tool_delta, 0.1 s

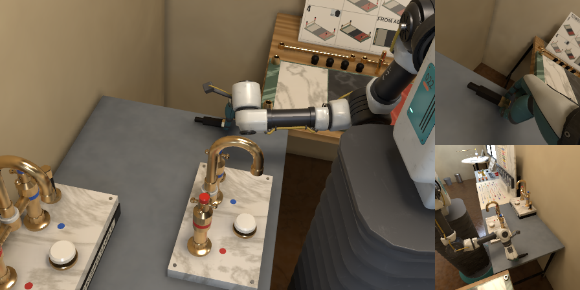R 107 918 1073, -17 98 3, 19 0 98, 11, tips 15 28 124, 16 65 125, 6 44 68, -10 40 60, -20 39 55. Base. Camera 938, 6 69 73, 100 -8 0

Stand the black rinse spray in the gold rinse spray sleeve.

R503500493500500500489t501511497i501489497m500500497r500501497l500500499 B500500500
